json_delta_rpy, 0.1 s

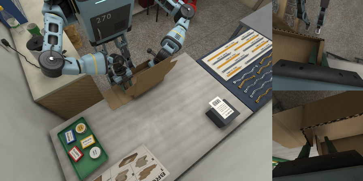R 462 -112 37, 48 1 -88, -4 100 0, 46. L 387 125 23, -42 -2 -91, -5 100 0, 9. Base. Camera 863 -266 816, -41 22 -88, 51 86 -3

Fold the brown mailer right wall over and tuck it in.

{"right": {"position": {"x": -8.7, "y": -0.1, "z": 3.9}, "rotation": {"roll": 0.1, "pitch": 5.2, "yaw": 0.0}, "grip": 0.38}, "left": {"grip": 0.00}}
